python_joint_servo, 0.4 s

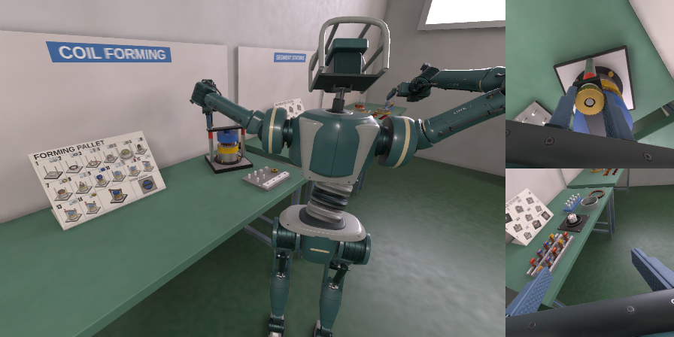R joints 33 138 -4 133 -78 34 48, 402 -321 444, 89 0 -47, 1 -100 0, 110. L joints -8 113 0 72 -65 89 83, 368 618 252, 0 0 -100, 99 17 0, 36. Torso joints 365. Base. Camera -817 103 599, 88 20 -43, 23 -97 2
right.servo_j([0.579, 2.408, -0.070, 2.327, -1.365, 0.592, 0.842])
right.gripper.move(0.110)
left.servo_j([-0.144, 1.974, -0.008, 1.251, -1.138, 1.554, 1.441])
left.gripper.move(0.036)
torso.move(0.365)
base.move(0.000, 0.000, 0.000)

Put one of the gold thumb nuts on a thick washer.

right.servo_j([0.576, 2.411, -0.069, 2.328, -1.367, 0.590, 0.846])
left.servo_j([-0.120, 1.889, 0.071, 1.273, -1.249, 1.602, 0.593])
left.gripper.move(0.000)
